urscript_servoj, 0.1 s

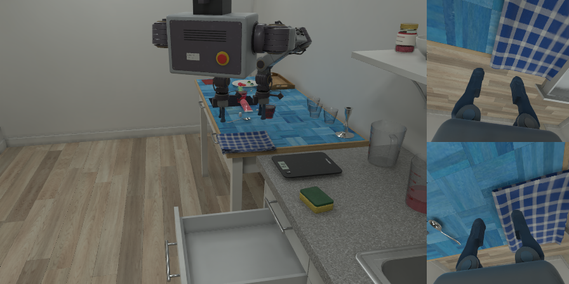R joints 85 15 56 89 55 4 46, 355 -112 956, 0 0 -100, -88 -47 0, 44. L joints 81 7 59 105 61 17 -56, 256 58 957, 0 0 -100, -88 -47 0, 44. Torso joints 688. Base. Camera -1248 -482 1546, 85 33 -41, 36 -93 -1
servoj([1.4894, 0.2605, 0.9733, 1.5571, 0.9525, 0.0721, 0.8113]) # right
rq_move(100) # right
servoj([1.4092, 0.1304, 1.0349, 1.8362, 1.0680, 0.2980, -0.9806]) # left
rq_move(98) # left
set_torso([0.688])
set_base([0.000, 0.000, 0.0000])

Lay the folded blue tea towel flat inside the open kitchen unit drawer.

servoj([1.4537, 0.2351, 0.9582, 1.5012, 0.9370, 0.0598, 0.7920]) # right
servoj([1.3768, 0.1270, 1.0153, 1.7807, 1.0293, 0.2909, -1.0312]) # left
set_base([0.000, 0.000, -0.0001])
